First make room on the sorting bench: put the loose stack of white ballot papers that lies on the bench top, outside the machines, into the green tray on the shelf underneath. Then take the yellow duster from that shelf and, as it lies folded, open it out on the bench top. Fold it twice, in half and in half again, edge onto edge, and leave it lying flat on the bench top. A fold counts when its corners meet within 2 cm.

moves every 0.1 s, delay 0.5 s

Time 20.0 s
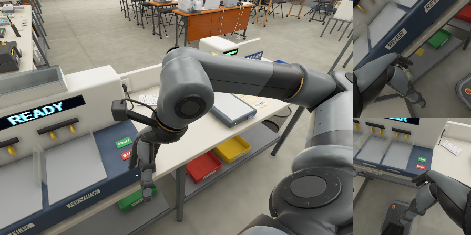C542 R479585296476579443466548581096t517487622i529606623m506607625r482607621e584554323 L403644251511597478544476413096t517513622i529394623m506393625r482393621e458622175 E468542

R479471521455536515500e513493487
R483471531452537515500e512493488 L500499500e500500500
R489474541450538515500e512492487
R496479550449538516500
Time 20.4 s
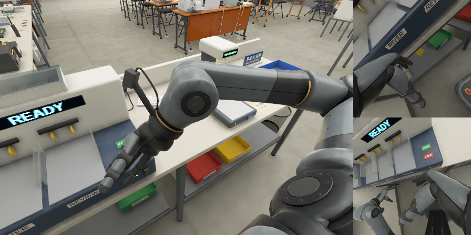C542 R467576293435537433481577561096t517487622i529606623m506607625r482607621e589554319 L403645251511597478544476413096t517513622i529394623m506393625r482393621e458622175 E468542

R503485557448538517500
R509488562448538520500
R516489566447537524500
R523487571445537529500e505504495
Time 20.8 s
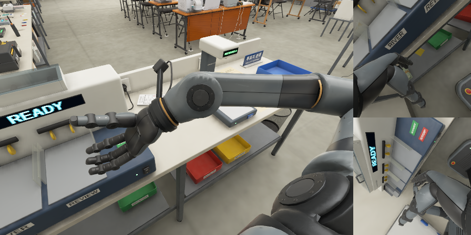C542 R458560305405483473480598508096t517487622i529606623m506607625r482607621e595551313 L403644251511597478544476413096t517513622i529394623m506393625r482393621e458623175 E468542

R529486575444537535500e502508500
R535488574444536539500e500514502
R538498568447533541500e499522504
R539509559451532539500e496524505
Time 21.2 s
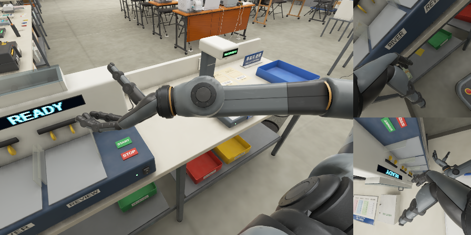C542 R460553332420465548444572458096t517487622i529606623m506607625r482607621e598548309 L403644251511597478544476413096t517513622i529394623m506393625r482393621e458622175 E468542

R539519549454531537500e496522504 Le500499499
R537528539458529533500e496522503
R533532529462527530500e495520503
R528533520465526526500e495518503
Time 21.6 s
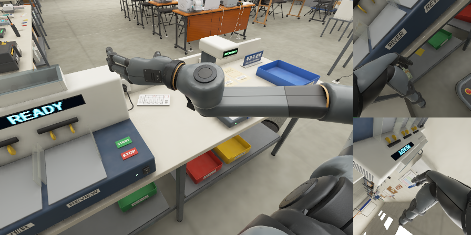C542 R476549365471500596404493471096t517487622i529606623m506607625r482607621e599551308 L403644251511597478544476413096t517513622i529394623m506393625r482393621e458622175 E468542

R523534513469524522500e494515504
R519531507473521519500e496512502
R515528502477518515500e497511501
R512524499481515511500e497509501
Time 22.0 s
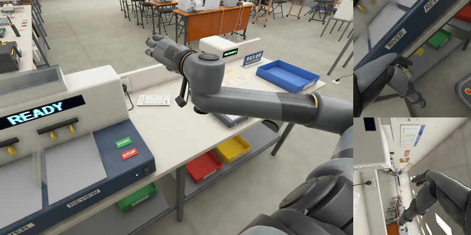C542 R493560385498555583424445534096t517487622i529606623m506607625r482607621e598561309 L403644251511597478544476413096t517513622i529394623m506393625r482393621e458622174 E468542

R508519498485512508500e498507501
R505513498490509505500
R503508499494505503500
R502503500497502501500
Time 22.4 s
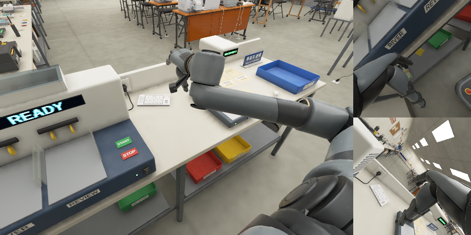C542 R503576389497585552461451578096t517487622i529606623m506607625r482607621e596567310 L403644251511597478544476413096t517513622i529394623m506393625r482393621e458622174 E468542

R501500500
R500500500500500500500
hold
hold
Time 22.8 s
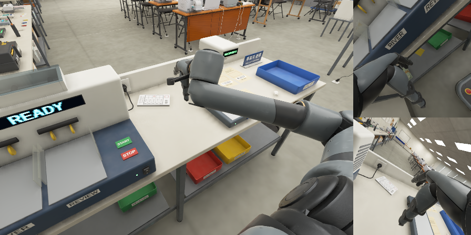C542 R506584387494594535480465591096t517487622i529606623m506607625r482607621e595570311 L403644251511597478544476413096t517513622i529394623m506393625r482393621e458622174 E468542

Rt500498500i500502499m500501500
Rt500492496i501510495m500506497r500503499
Rt500484491i502521488m500512492r499509495
Rt500480487i502520487m500520486r498518488
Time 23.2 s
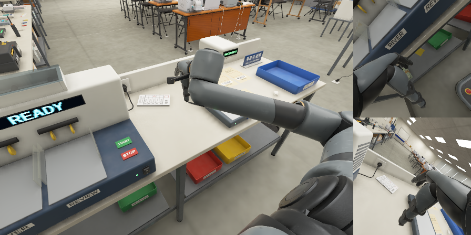C542 R507584387493594533481466592096t517487622i529606623m506607625r482607621e595571311 L403644251511597478544476413096t517513622i529394623m506393625r482393621e458622175 E468542

Rt500484489i502517486m500514489r498519486
Rt500491492m500511491
Rm500506495r499507493
hold
hold
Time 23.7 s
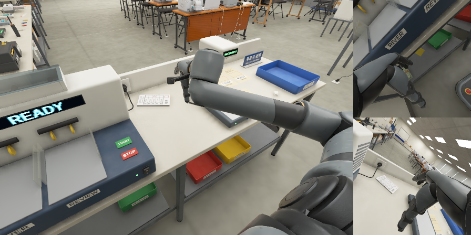C542 R506584387493594533481466592096t517476616i530618618m506616619r481613618e595571311 L403644251511597478544476413096t517513622i529394623m506393625r482393621e458622174 E468542

R500502499 L500503500
R500508499e500507500 L500508500e501508500
R500515500e500515500 L500515500e500517500
R500522501e500521500 L500522500e500521499
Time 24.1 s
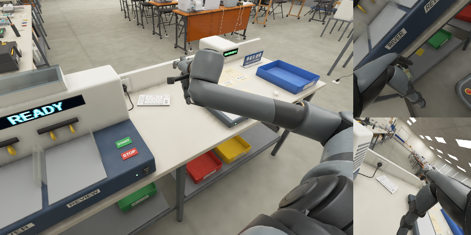C542 R506584387493594533481466592096t517464607i532630607m506630608r480630605e595571311 L403644251511597478544476413096t517513622i529394623m506393625r482393621e458622174 E468542

R500526501e500523499 L500526500e502520498
R500525500e500523499 L500525500e502520499
R500520499e500520500 L500520500e501520500
R500518499e500519500 L500519500e500520500
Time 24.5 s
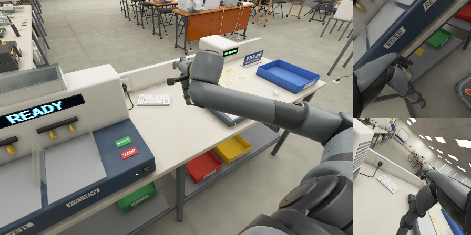C542 R506585387493594533481466592096t517464607i532630606m506631607r480630604e595570311 L403645251511597478544476413096t517513622i529394623m506393625r482393621e458621175 E468542

R500519500e500520500 L500519500e500520500
R500519500e500520500 L500519500e500520500
R500519500e500520500 L500519500e500520500
R500520500e500520500 L500520500e500520500
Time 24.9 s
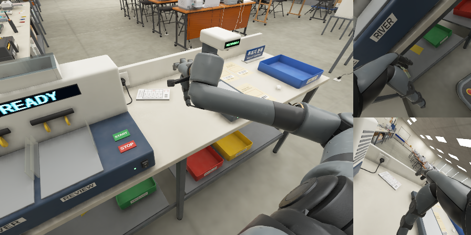C542 R506586387493594533481466592096t517464607i532630606m506631607r480630604e595570310 L403646251511597478544476413096t517513622i529394623m506393625r482393621e458621174 E468542

R500520500e500519500 L500519500e500520500
R500517500e500518501 L500517500e499520500
R500511500e500516501 L500511500e498520501
L500505500
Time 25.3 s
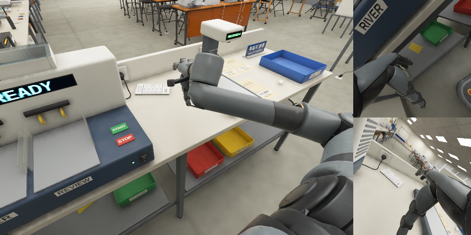C542 R506586387493594533481466592096t517464607i532630606m506631607r480630604e595570310 L403646251511597478544476413096t517513622i529394623m506393625r482393621e458621174 E468542

hold
hold
hold
hold
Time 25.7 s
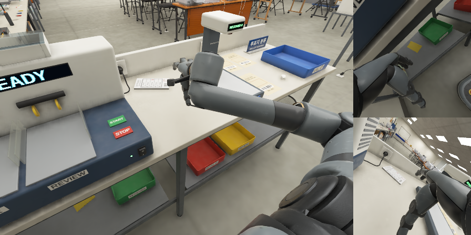C542 R506585387493594533481466592096t517464607i532630606m506631607r480630604e595570310 L403645251511597478544476413096t517513622i529394623m506393625r482393621e458621174 E468542

R485507515496502501500t500503502i499496503m500496503r500497503
R470512530492505501500t500506507i499490508m500491508r501491508
R463513536491506501500t500512509i499488510m500488510r501489510
R462513535491505501500t500508506i499489508m500489508r501489509
R463512534491505501500t500505503i499494504m500494504r501495504
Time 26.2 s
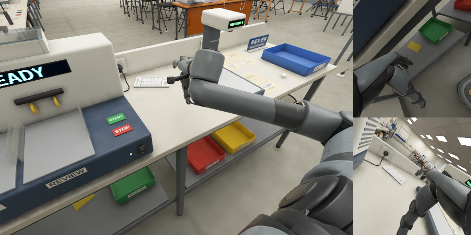C542 R506584387493594534481466592096t517464607i532630606m506631607r480630604e595571311 L403644251511597478544476413096t517513622i529394623m506393625r482393621e458622175 E468542

R464512534491505501500i500497502m500497502r500496502
R464514535491506501500
R464515535492506501500
R467517534495504501500t500501500
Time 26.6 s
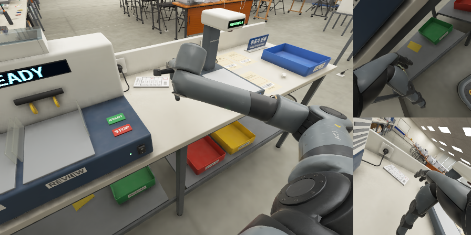C542 R497588397494597525487475596096t517470613i531622614m506623615r480623611e581574321 L403644251511597478544476413096t517513622i529394623m506393625r482393621e458622174 E468542

R471520534497502501500t500502500
R475524535t500503502i500496502m500498501
R478525533t500501500i500499500m500499500e450485499
R486517521i500501500e467488498
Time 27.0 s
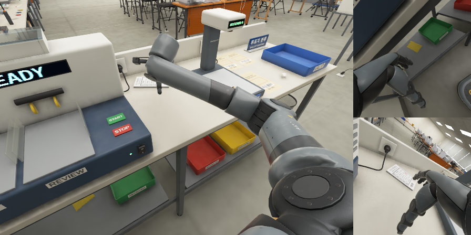C542 R481594412494599510496490599096t517475617i530616618m506617619r481616615e557576331 L403644251510597478544476413096t517513622i529394623m506393625r482393621e458622174 E468542

Ri500502499m500501500e489495500
R501500502
hold
L500500500
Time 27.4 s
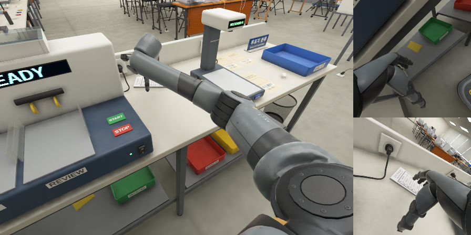C542 R469603427493600503499497600096t517478617i530614619m506616619r481616615e533572334 L403644251510597478544476413096t517513622i529394623m506393625r482393621e458622175 E468542

hold
hold
R500507499
R500514500499500500500
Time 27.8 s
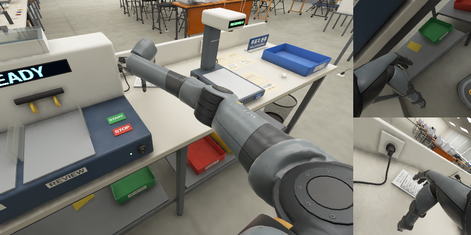C542 R465607432493600504499496600096t517478617i530615618m506616619r481616615e524568334 L403644251511597478544476413096t517513622i529394623m506393625r482393621e458622175 E468542

R500518500498500500500
R500517500498500500500
R500517500
R500515500499500500500
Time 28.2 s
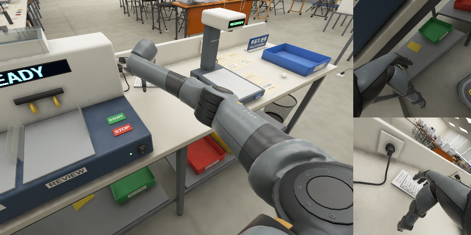C542 R465607432493600504499496600096t517478617i530615618m506616620r481616615e524568334 L403644251511597478544476413096t517513622i529394623m506393625r482393621e458622175 E468542

R500510500
hold
Rm500498501
Rm500498501
